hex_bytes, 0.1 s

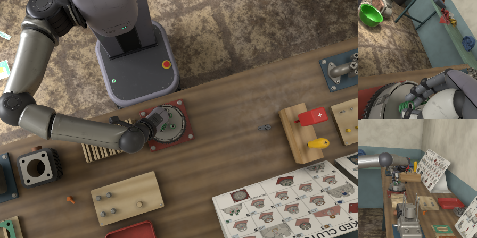R -66 1015 117, 1 100 -1, 68 0 73, 9, tips 13 27 104, 20 48 105, 5 50 105, -9 35 49. Base. Camera 1122, 0 99 11, 100 0 0

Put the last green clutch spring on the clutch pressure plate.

800800800800800800FFF7F37C081A80982080680081A80D800800800800800800
